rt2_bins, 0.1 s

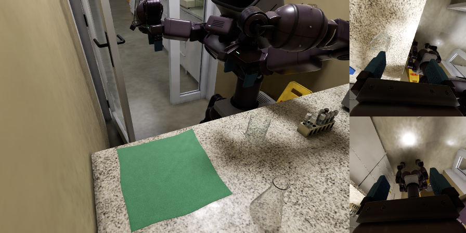R 647 -38 1092, 0 0 -100, 0 -100 0, 94. L 495 451 1128, 3 -6 -100, 8 -99 6, 94. Camera 920 974 1468, -27 -73 -63, -93 36 -2

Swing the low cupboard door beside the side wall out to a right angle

0 128 128 128 128 128 128 0 136 130 120 123 127 133 0
